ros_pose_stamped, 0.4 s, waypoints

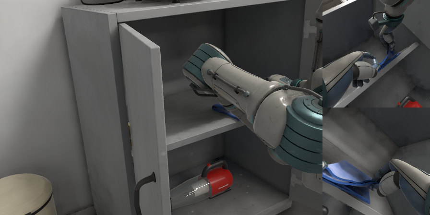R 549 -318 58, 66 -8 -75, 74 -10 66, 1, tips 14 36 123, 21 52 120, 4 51 125, -12 48 120, -28 50 106. L 464 -172 4, 68 -36 -64, -56 30 -77, 0, tips 33 -78 95, 29 -111 115, 5 -29 74, -8 -26 68, -19 -29 64. Camera -177 673 492, 76 -54 -36, -60 -80 -7
right_pose: {position: {x: 0.5487, y: -0.3182, z: 0.0578}, orientation: {x: 0.703, y: 0.616, z: 0.239, w: 0.263}}
right_gripper: {position: 0.0006}
right_thumb: {thumb_x: 0.0145, thumb_y: 0.0364, thumb_z: 0.1231}
right_index: {index_x: 0.0210, index_y: 0.0524, index_z: 0.1204}
right_middle: {middle_x: 0.0039, middle_y: 0.0514, middle_z: 0.1248}
right_ring: {ring_x: -0.0124, ring_y: 0.0476, ring_z: 0.1197}
right_little: {little_x: -0.0278, little_y: 0.0498, little_z: 0.1056}
left_pose: {position: {x: 0.4635, y: -0.1722, z: 0.0036}, orientation: {x: -0.467, y: 0.774, z: -0.366, w: 0.220}}
left_gripper: {position: 0.0000}
left_thumb: {thumb_x: 0.0331, thumb_y: -0.0781, thumb_z: 0.0946}
left_index: {index_x: 0.0290, index_y: -0.1106, index_z: 0.1152}
left_middle: {middle_x: 0.0053, middle_y: -0.0291, middle_z: 0.0743}
left_ring: {ring_x: -0.0079, ring_y: -0.0259, ring_z: 0.0680}
left_little: {little_x: -0.0191, little_y: -0.0285, little_z: 0.0643}

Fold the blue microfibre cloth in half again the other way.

right_pose: {position: {x: 0.5481, y: -0.3192, z: 0.0547}, orientation: {x: 0.703, y: 0.616, z: 0.239, w: 0.263}}
right_gripper: {position: 0.0000}
right_thumb: {thumb_x: 0.0174, thumb_y: 0.0560, thumb_z: 0.1153}
right_index: {index_x: 0.0206, index_y: 0.0452, index_z: 0.1183}
right_middle: {middle_x: 0.0046, middle_y: 0.0430, middle_z: 0.1207}
right_ring: {ring_x: -0.0124, ring_y: 0.0483, ring_z: 0.1196}
left_pose: {position: {x: 0.4630, y: -0.1720, z: 0.0038}, orientation: {x: -0.468, y: 0.774, z: -0.366, w: 0.220}}
left_thumb: {thumb_x: 0.0330, thumb_y: -0.0783, thumb_z: 0.0944}
left_index: {index_x: 0.0288, index_y: -0.1106, index_z: 0.1154}
left_middle: {middle_x: 0.0053, middle_y: -0.0291, middle_z: 0.0742}
left_ring: {ring_x: -0.0083, ring_y: -0.0258, ring_z: 0.0690}
left_little: {little_x: -0.0183, little_y: -0.0287, little_z: 0.0641}
